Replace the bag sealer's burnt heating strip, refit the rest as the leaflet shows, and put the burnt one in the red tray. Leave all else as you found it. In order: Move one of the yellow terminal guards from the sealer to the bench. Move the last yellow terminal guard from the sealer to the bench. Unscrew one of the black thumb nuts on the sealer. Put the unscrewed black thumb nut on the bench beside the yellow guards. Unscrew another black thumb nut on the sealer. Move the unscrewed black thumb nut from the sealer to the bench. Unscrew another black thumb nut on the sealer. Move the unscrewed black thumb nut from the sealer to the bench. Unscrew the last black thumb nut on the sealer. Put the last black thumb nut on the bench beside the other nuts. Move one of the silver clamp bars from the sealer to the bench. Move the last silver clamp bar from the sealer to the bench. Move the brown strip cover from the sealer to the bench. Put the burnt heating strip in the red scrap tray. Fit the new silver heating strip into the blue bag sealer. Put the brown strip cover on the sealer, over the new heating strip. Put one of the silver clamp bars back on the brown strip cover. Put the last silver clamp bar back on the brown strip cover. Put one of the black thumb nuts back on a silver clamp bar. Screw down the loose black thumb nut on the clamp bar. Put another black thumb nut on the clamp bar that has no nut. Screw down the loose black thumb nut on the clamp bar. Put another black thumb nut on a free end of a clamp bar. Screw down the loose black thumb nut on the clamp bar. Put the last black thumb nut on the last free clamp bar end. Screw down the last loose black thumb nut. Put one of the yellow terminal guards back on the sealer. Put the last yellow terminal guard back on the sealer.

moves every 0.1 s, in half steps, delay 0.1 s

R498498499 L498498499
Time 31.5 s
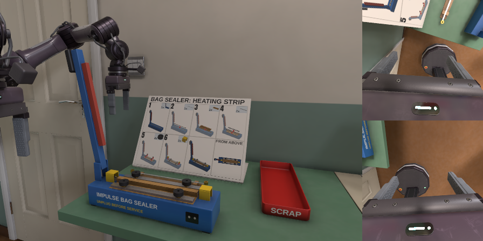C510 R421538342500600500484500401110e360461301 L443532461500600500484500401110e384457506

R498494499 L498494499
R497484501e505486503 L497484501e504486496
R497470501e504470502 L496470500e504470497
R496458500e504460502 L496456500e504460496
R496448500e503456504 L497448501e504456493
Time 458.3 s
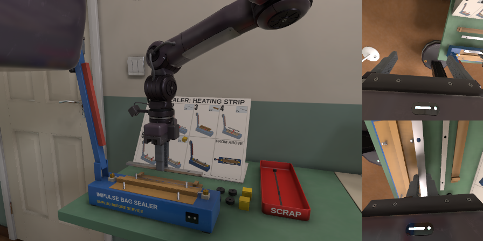C510 R487561396500600500536499593015e542465358 L404488452500600500594500465110e349412401

R474500431e506504492
R476502437e504508493
R484508456e502510496
R492514476
R496512489
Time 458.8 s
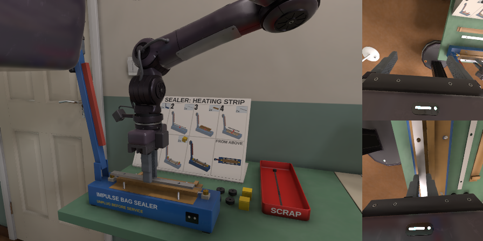C510 R481563381500600500536500593015e544466355 L403489452500600500594500465110e349412401

R500508496
R501506498
hold
R499500497
hold
hold
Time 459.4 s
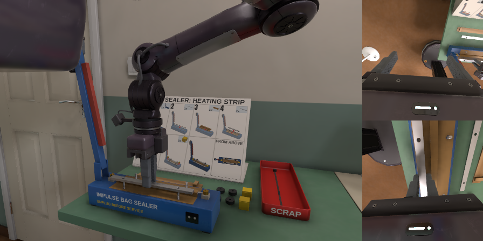C510 R480565381500600500536500593015e543468355 L404488452500600500594500465110e349412401

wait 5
R502498496
hold
R502500496
R502502496
R501502498
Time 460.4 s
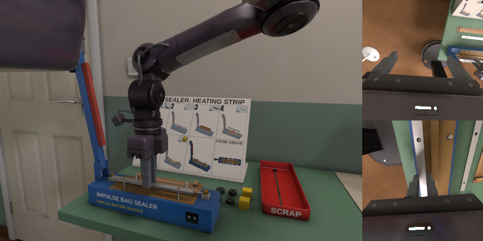C510 R481565380500600500536500593015e544468355 L404488452500600500594500465110e349412401

R501502498
R499502497
R499502497
R501502498
R501502498
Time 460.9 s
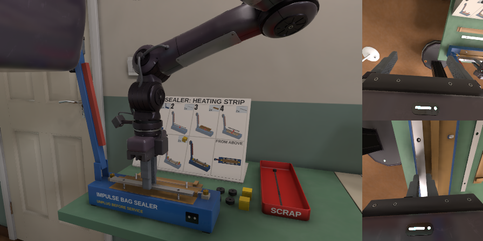C510 R481566381500600500536500593015e543469355 L404488452500600500594500465110e349412401

R501502498
R501504498
hold
R499502497
R499504497
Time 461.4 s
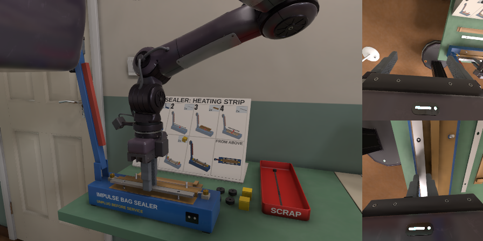C510 R481567381500600500536500593015e543469355 L404488452500600500594500465110e349412401

hold
R501502498
R501502498
R502502496
R502502496
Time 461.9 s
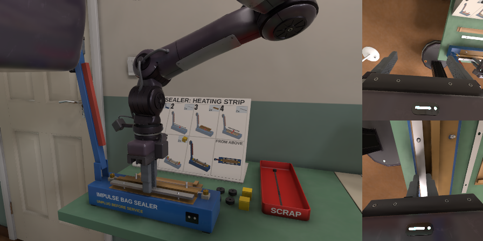C510 R481568381500600500536500593015e543470355 L404488452500600500594500465110e349412401

R501502498
R501502498
R499502497
R499502497
R501502498
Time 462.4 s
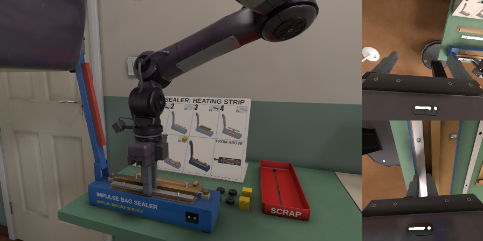C510 R481569381500600500536500593015e543470355 L404488452500600500594500465110e349412401

R502502496
R500502496
R499504497
hold
R501498498
